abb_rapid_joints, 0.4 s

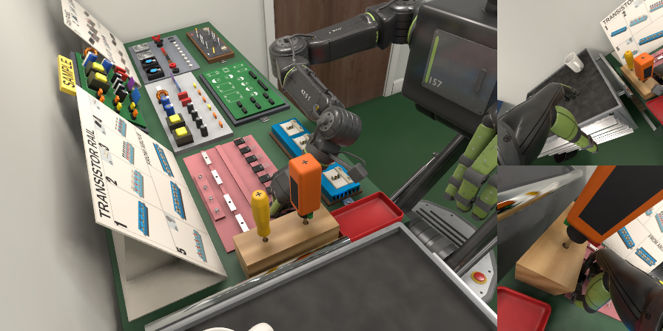R joints 85 15 -89 93 48 -89 89, 537 2 809, 0 0 -100, 99 -17 0, 11, tips 17 28 107, 18 64 107, 6 44 71, -10 40 63, -21 39 56. L joints 101 50 -45 98 76 -116 38, 458 289 1124, 0 0 -100, -100 0 0, 96, tips 15 12 123, 21 -106 124, 4 -106 125, -13 -107 122, -28 -104 102. Torso joints 275. Base. Camera 814 425 1431, -30 -67 -68, -87 49 -10
T_ROB_R: MoveAbsJ [85.3,14.5,-89.3,93.0,48.3,-88.7,88.8], vmax, fine, tool0;
T_ROB_R: g_MoveTo 11.2;
T_ROB_R: Set_thumb [17.5,27.6,106.6];
T_ROB_R: Set_index [18.0,63.7,107.4];
T_ROB_R: Set_middle [6.4,43.8,71.1];
T_ROB_R: Set_ring [-9.8,40.2,63.0];
T_ROB_R: Set_little [-21.0,39.5,56.5];
T_ROB_L: MoveAbsJ [101.4,49.7,-45.1,97.7,75.6,-115.8,38.3], vmax, fine, tool0;
T_ROB_L: g_MoveTo 96.0;
T_ROB_L: Set_thumb [15.0,12.0,123.1];
T_ROB_L: Set_index [21.1,-105.6,124.2];
T_ROB_L: Set_middle [4.0,-106.2,125.3];
T_ROB_L: Set_ring [-12.6,-106.9,121.5];
T_ROB_L: Set_little [-28.1,-104.4,102.2];
Set_torso [274.7];
Set_base [0.0,0.0,0.0];

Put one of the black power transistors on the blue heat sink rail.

T_ROB_R: MoveAbsJ [87.7,15.1,-86.7,95.8,50.8,-92.5,88.7], vmax, fine, tool0;
T_ROB_R: g_MoveTo 0.0;
T_ROB_R: Set_thumb [17.4,30.9,105.1];
T_ROB_R: Set_index [18.5,60.3,106.4];
T_ROB_R: Set_middle [6.4,43.8,65.9];
T_ROB_R: Set_ring [-9.7,40.2,59.0];
T_ROB_R: Set_little [-21.0,40.0,53.1];
Set_base [0.1,-0.2,0.0];
